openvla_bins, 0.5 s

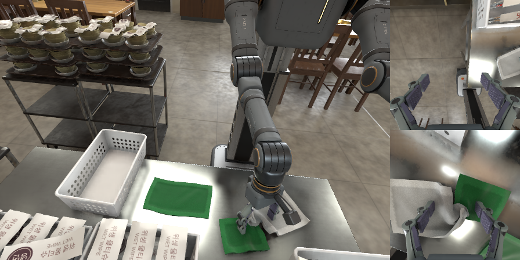R 170 253 572, 1 85 53, -92 22 -33, 88. L 509 166 465, -5 75 66, -99 -11 4, 106. Camera 570, 6 -75 -66

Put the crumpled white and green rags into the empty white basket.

128 124 126 128 128 128 72 128 128 128 128 128 128 255
